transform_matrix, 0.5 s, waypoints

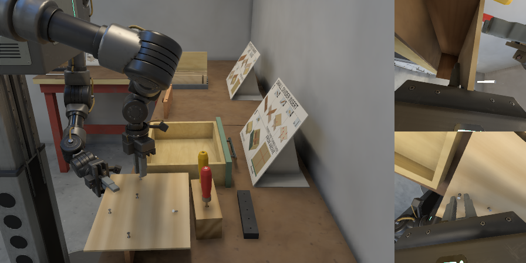R 340 -117 922, -1 0 -100, 69 -73 0, 18. L 270 -172 888, 68 -73 0, 0 0 100, 5. Base. Camera 530 -995 1469, -1 91 -42, 100 2 0
right matrix: 0.725 0.689 -0.005 0.340 0.689 -0.725 -0.005 -0.117 -0.007 0.000 -1.000 0.922; gripper: 0.018
left matrix: 0.733 0.000 0.680 0.270 0.680 0.002 -0.733 -0.172 -0.001 1.000 0.001 0.888; gripper: 0.005
base: 0.000 0.000 0.000

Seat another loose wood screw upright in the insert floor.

right matrix: 0.580 0.815 -0.002 0.340 0.815 -0.580 0.003 -0.116 0.001 -0.003 -1.000 0.918; gripper: 0.015
left matrix: 0.734 0.001 0.680 0.271 0.680 0.001 -0.734 -0.172 -0.001 1.000 0.000 0.886; gripper: 0.000
